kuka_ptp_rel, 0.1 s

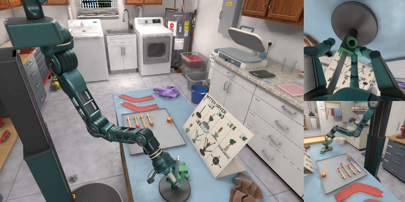R joints 59 20 86 -10 -59 -127, 388 -445 92, 47 -9 -88, 18 98 0, 37, tips 0 -62 153, 8 5 152, -8 4 152. Torso joints 778. Base. Camera 7 -872 834, 45 73 -52, 85 -52 1

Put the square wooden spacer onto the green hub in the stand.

PTP_REL {A1 0.77, A2 -0.56, A3 3.70, A4 0.85, A5 -3.01, A6 -1.29}
GRIP(35.7)
SET_thumb({thumb_x 0.0, thumb_y 1.1, thumb_z 0.0})
